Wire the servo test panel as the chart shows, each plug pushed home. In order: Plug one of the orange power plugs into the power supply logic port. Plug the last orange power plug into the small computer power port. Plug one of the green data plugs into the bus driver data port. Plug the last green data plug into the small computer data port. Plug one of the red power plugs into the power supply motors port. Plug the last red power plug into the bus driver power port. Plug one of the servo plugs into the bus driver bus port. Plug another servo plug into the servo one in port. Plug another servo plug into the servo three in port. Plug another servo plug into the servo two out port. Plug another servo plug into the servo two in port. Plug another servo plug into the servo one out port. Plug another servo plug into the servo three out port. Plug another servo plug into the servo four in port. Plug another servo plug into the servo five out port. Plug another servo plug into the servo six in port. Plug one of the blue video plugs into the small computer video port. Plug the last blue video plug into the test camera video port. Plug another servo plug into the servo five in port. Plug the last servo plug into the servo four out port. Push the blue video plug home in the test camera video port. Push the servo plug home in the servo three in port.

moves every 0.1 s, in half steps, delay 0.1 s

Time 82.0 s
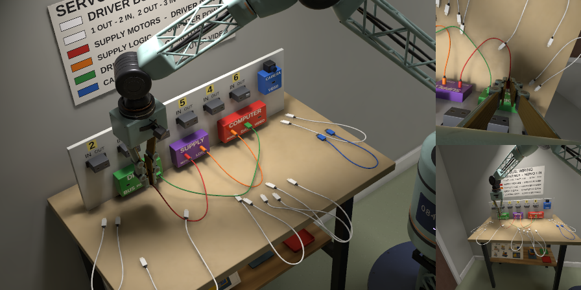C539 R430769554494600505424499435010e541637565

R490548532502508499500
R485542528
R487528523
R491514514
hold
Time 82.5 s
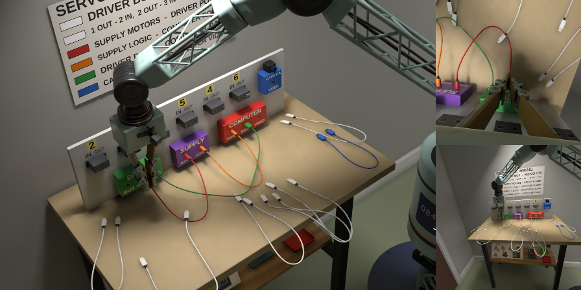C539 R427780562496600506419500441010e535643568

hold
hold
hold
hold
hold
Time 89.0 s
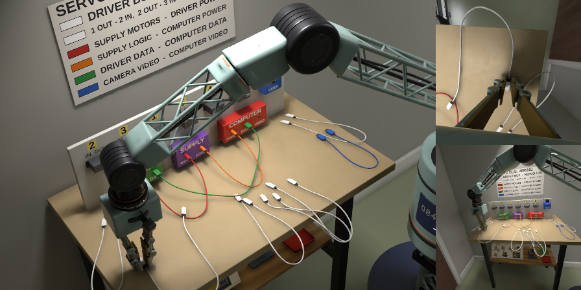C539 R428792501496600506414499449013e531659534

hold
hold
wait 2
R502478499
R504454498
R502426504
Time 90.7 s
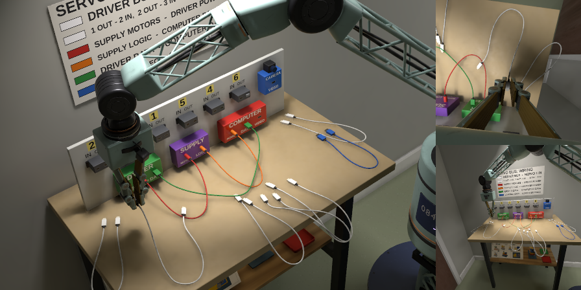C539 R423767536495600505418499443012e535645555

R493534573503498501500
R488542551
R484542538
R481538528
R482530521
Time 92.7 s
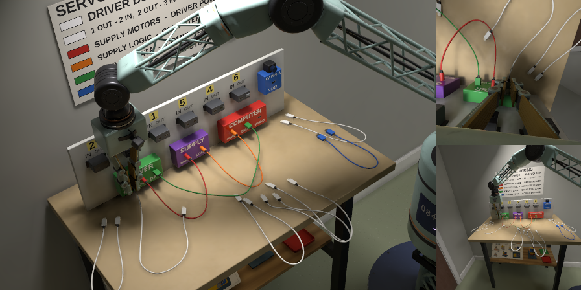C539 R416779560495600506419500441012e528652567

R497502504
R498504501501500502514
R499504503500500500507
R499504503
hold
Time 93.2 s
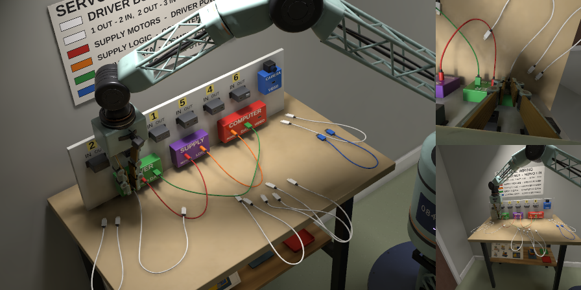C539 R416780560495600506419499441023e528652567

hold
hold
hold
hold
R505478493
R512456485500502500523
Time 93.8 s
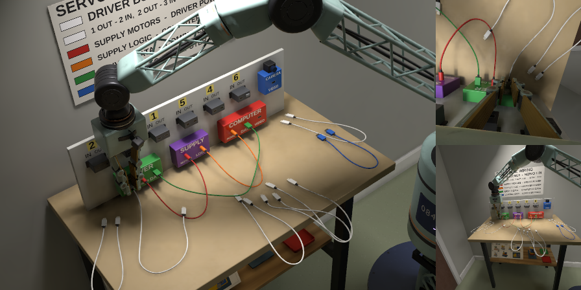C539 R416780560495600506419499441019e528652567

R528440472500514500500
R544446463500526500500
R557464466502532499500
R560482473501534497500
R566498475499536498500
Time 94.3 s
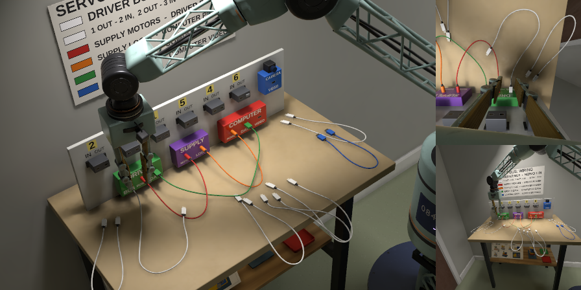C539 R425767553495600507410498456042e537642563

R575500475499536498500
R578498477499536498500
R570502479500534496500
R562512481500530496500
R551524485500524496500
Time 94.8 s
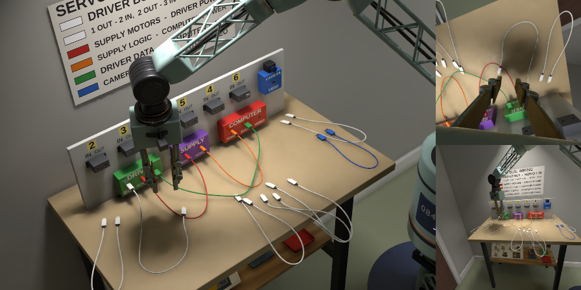C539 R444767546497600508401498488042e549630560

R534530491498514496500
R520530494498506496500
R509520495
hold
R500500500
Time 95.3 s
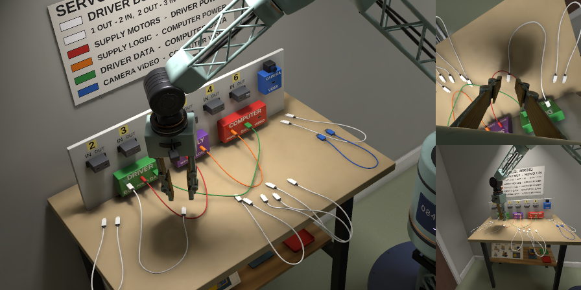C539 R453774543499600508400499500042e551629558

hold
hold
hold
R500516487498494501471
R499536471497486499500
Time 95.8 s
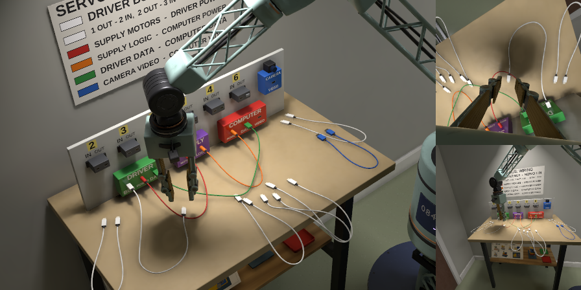C539 R453774543499600508400499500042e551629558

R498556461497480499500
R498562458496480500500
R499562469496486500500
R501552484
R502536495
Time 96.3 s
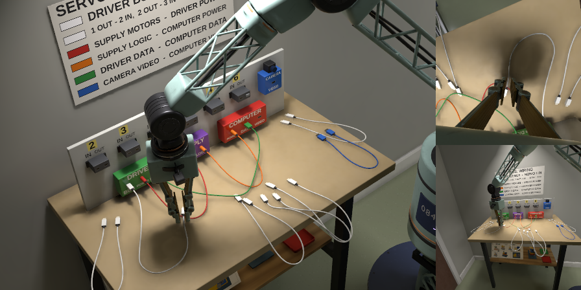C539 R452788534500600505401500485013e545635553

R500518500
hold
R500506500498500501494
R500506500500500500494
R500506500501500502494
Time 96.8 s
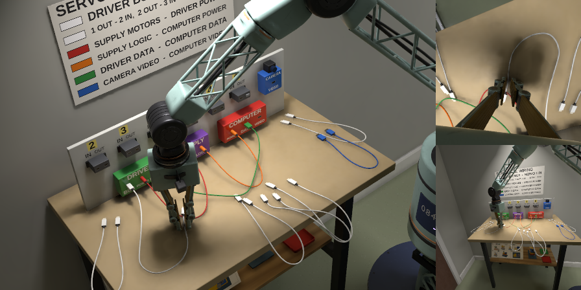C539 R452792534499600503401500485012e544637553

hold
hold
R498504501502500499495
hold
hold
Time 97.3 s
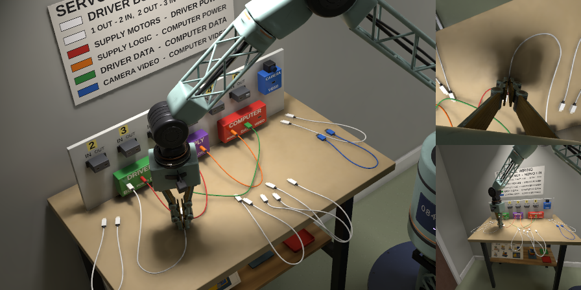C539 R452793534499600504401499485003e544637553

hold
hold
hold
hold
hold
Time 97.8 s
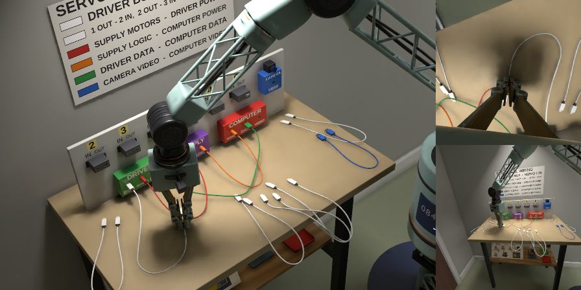C539 R452793534499600504401499485002e544637553

R503498485500496500500
R510492468500490500500
R514490454500480500500
R516492453500472500500
R514502461500478500500
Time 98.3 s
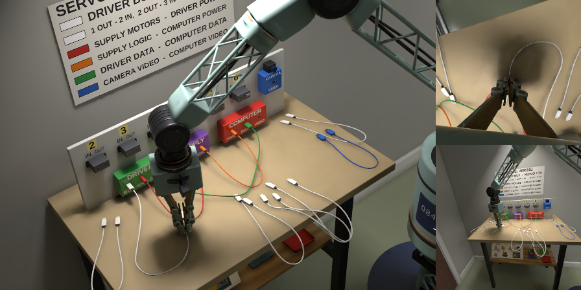C539 R454792529499600504402499479002e545636550

R508508471500488500500
R502506486
hold
R500498500497500499500
hold
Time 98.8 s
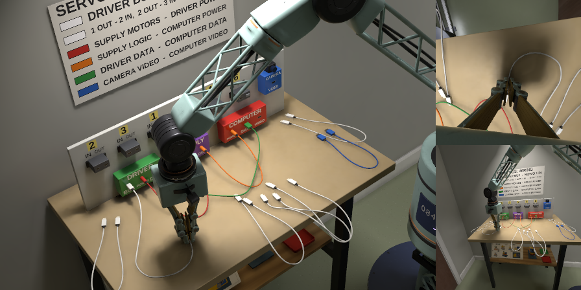C539 R456792522498600504406500466002e546636546

hold
R500500500500500500515
R500500500500500500512
hold
hold
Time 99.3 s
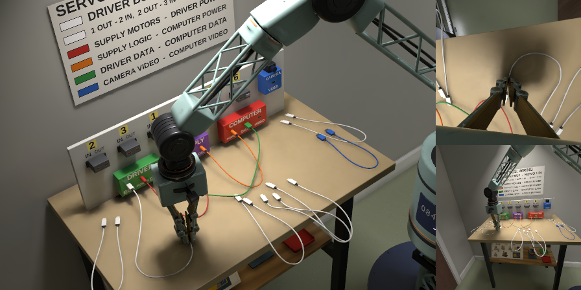C539 R456792521498600503406500466009e546636547

hold
hold
hold
hold
hold
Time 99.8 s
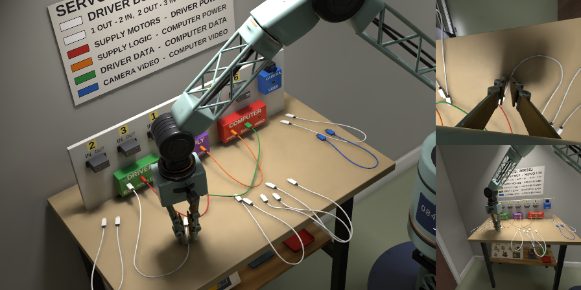C539 R456792521498600503406500466015e546636547

R500482500
R501462502501502502528
R501442506503508501500
R498438514504514500500
R492442527504518500500
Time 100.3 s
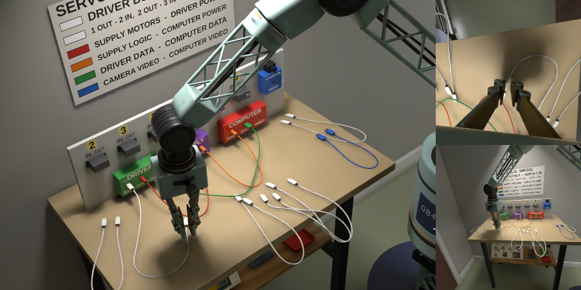C539 R456785522497600504405499468015e549633547

R490450537504518500500
R487474536502512499500
R489492531502506499500
R494502519
hold
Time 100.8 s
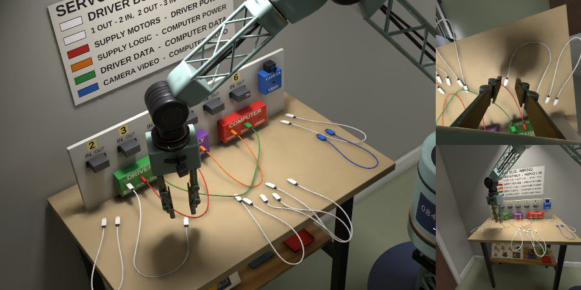C539 R454774529498600506402499480043e552630552

R500500500
hold
R500504500500502500478
R502518504500508500500
R503534510500512500500
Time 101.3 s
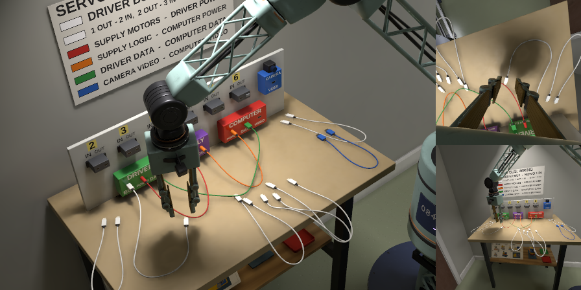C539 R453775531498600507402499481043e551630552

R503550514500516500500
R501560515500518500500
R501560511501512502500
R503548505
R504532503
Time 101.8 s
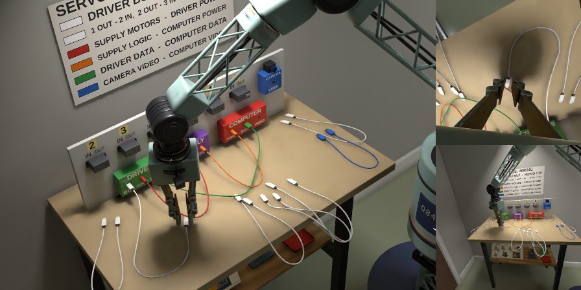C539 R454788534499600508400500494021e546635552

R500518500500500500500
R500506500
R500506500500500500490
R500506500500500500490
R500506500500500500490
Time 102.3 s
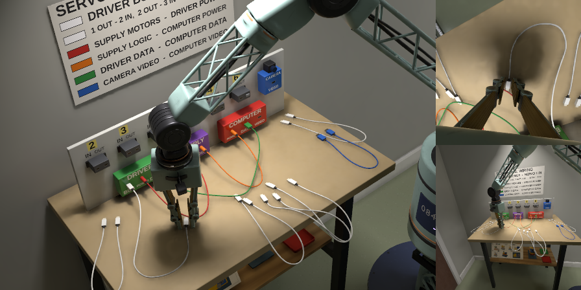C539 R454792534499600507400499494021e545636552

hold
hold
hold
R500506500501500502485
hold
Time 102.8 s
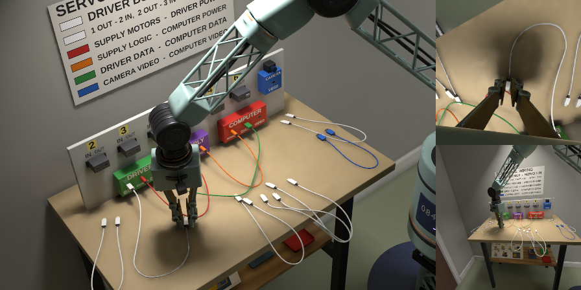C539 R454792534499600507400500494013e545636552

hold
hold
hold
hold
R498480496
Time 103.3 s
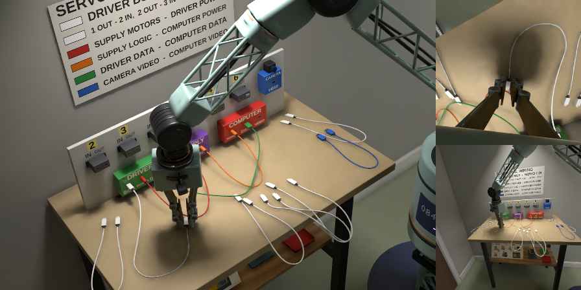C539 R454792534499600507400499494012e545636552

R499452494
R499420494
R496406497501498497500
R497400508501490497500
R498402517501478497500
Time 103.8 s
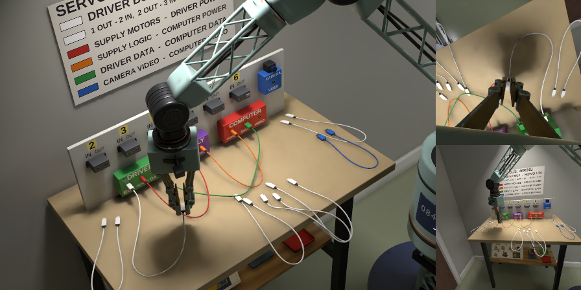C539 R454774533498600507400499493012e551630553

R498398526501470497500
R495400534501468497500
R489416553501466497500
R480438574502464499500
R478466597502466499500
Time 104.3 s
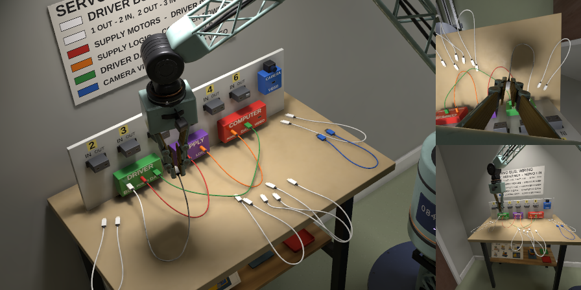C539 R452749544496600507407499464012e561621560

R481488607500470500500
R481502593500474500500
R482506573503478501500
R478516557504488500500
R478524548504496500500
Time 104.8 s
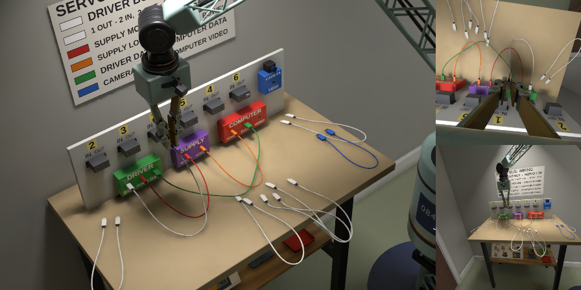C539 R447747568495600505418499442012e560620572

R478530536
R484528526
R490516514
hold
R502498499501500502500
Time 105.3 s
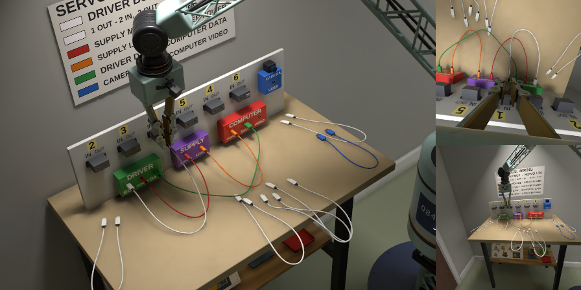C539 R442753575496600506419500442012e554624576

hold
R500500500
hold
R498502501
R496502500
